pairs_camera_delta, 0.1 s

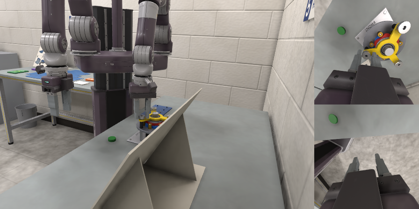R -335 18 745, -4 95 31, -30 28 -91, 50. L -58 39 815, -4 95 32, 97 -4 24, 31. Base. Camera 409, 4 -95 -31

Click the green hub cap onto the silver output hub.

R: position x=+0 y=+0 z=+0 | L: position x=+0 y=+0 z=+0 rotation rx=+0.0 ry=+0.1 rz=+0.0 grip=+9 | base forward=+0 left=+0 turn_left=+0.0
